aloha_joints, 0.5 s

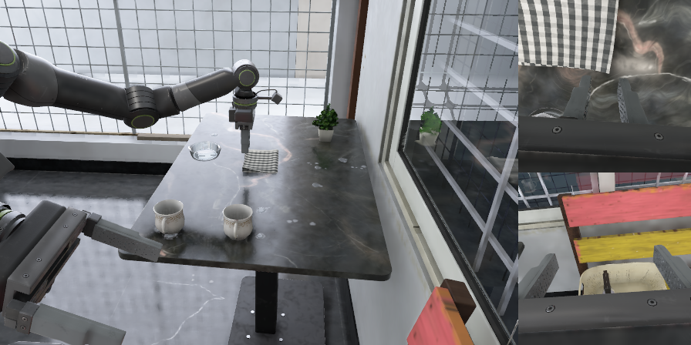R joints 30 29 140 17 -99 26, 547 -270 991, 93 0 -38, 0 -100 0, 110. L joints 43 46 59 38 -108 -12, 585 531 782, 0 0 -100, 0 -100 0, 30. Torso joints 567. Camera 689 -575 1288, -5 88 -47, 100 6 1
[0.750, 0.795, 1.022, 0.657, -1.891, -0.209, 0.27, 0.525, 0.503, 2.438, 0.292, -1.729, 0.448, 1.00, 0.567]

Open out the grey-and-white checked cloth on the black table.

[0.716, 0.765, 0.963, 0.654, -1.803, -0.234, 0.27, 0.523, 0.502, 2.437, 0.291, -1.726, 0.447, 1.00, 0.567]
